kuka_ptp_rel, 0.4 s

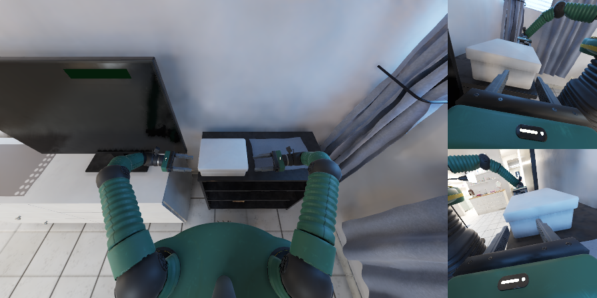R joints 28 81 2 62 60 97 33, 530 -182 858, -1 98 -18, 100 2 0, 69. L joints 36 83 16 60 47 92 38, 529 190 856, -2 -98 -18, -100 2 0, 68. Torso joints 614. Base. Head 0 54. Camera 107 0 1591, 58 0 -81, 0 -100 0

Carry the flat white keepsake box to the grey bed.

R: PTP_REL {A1 -2.28, A2 3.81, A3 1.41, A4 -3.10, A5 0.95, A6 -2.47, A7 0.55}
L: PTP_REL {A1 -2.85, A2 3.30, A3 1.02, A4 -2.07, A5 0.99, A6 -2.84, A7 0.01}
